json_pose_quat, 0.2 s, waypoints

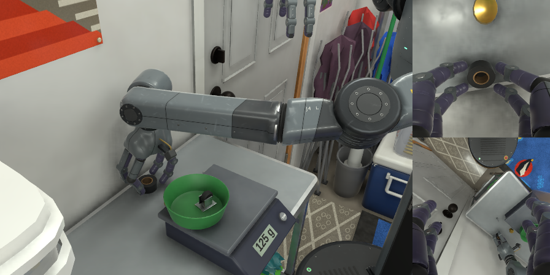R 427 -154 384, 0 0 -100, 0 100 0, 151, tips 22 -87 176, 22 87 176, -22 87 176, -22 -87 176. L 809 -26 29, 12 -9 -99, 84 54 5, 47, tips 22 33 176, 22 -33 176, -22 -33 176, -22 33 176. Camera 780 714 636, -14 -82 -55, -99 17 0
{"right": {"position": [0.427, -0.154, 0.384], "rotation": [0.000, -0.001, -1.000, -0.001], "gripper": 0.151, "thumb": [0.022, -0.087, 0.176], "index": [0.022, 0.087, 0.176], "middle": [-0.022, 0.087, 0.176], "ring": [-0.022, -0.087, 0.176]}, "left": {"position": [0.809, -0.026, 0.029], "rotation": [0.072, 0.478, 0.875, -0.011], "gripper": 0.047, "thumb": [0.022, 0.033, 0.176], "index": [0.022, -0.033, 0.176], "middle": [-0.022, -0.033, 0.176], "ring": [-0.022, 0.033, 0.176]}}

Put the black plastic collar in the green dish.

{"right": {"position": [0.428, -0.155, 0.383], "rotation": [0.001, -0.001, -1.000, -0.001]}, "left": {"position": [0.810, -0.027, 0.022], "rotation": [0.073, 0.478, 0.875, -0.010], "gripper": 0.038, "thumb": [0.022, 0.028, 0.176], "index": [0.022, -0.028, 0.176], "middle": [-0.022, -0.028, 0.176], "ring": [-0.022, 0.028, 0.176]}}
